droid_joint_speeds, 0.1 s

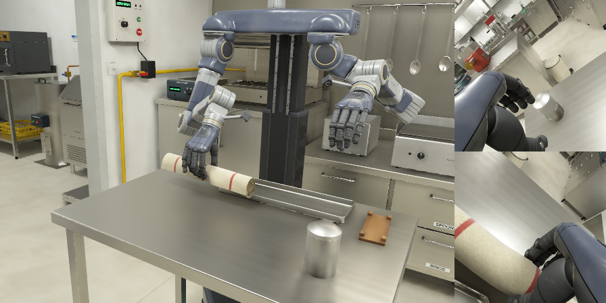R joints 10 24 -59 102 -7 -90 48, 447 -2 71, 0 0 -100, 100 3 0, 40, tips 18 2 124, 22 57 126, 4 56 126, -13 54 123, -28 85 109. L joints 107 60 -83 121 58 -54 10, 438 379 225, 34 0 -94, -94 0 -34, 49, tips 15 -14 124, 21 -79 125, 4 -79 126, -12 -80 122, -28 -81 109. Torso joints 650. Base. Camera 1314 612 448, -82 -51 -28, -53 85 3

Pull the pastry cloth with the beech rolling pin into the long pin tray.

[-0.01, 0.01, 0.01, 0.00, 0.01, -0.01, 0.00, 0.74, 0.000, 0.000, 0.000, 0.000, 0.000, 0.000, 0.000, 0.000, 0.000, 0.000, 0.000, 0.000, -0.001, -0.018, 0.000, 0.00, 0.00, 0.00, 0.00, 0.00, 0.00, 0.00, 0.49, 0.000, 0.000, 0.000, 0.000, 0.000, 0.000, 0.000, 0.000, 0.000, 0.000, 0.000, 0.000, 0.000, 0.000, 0.000, 0.000, 0.000, 0.000, 0.00]
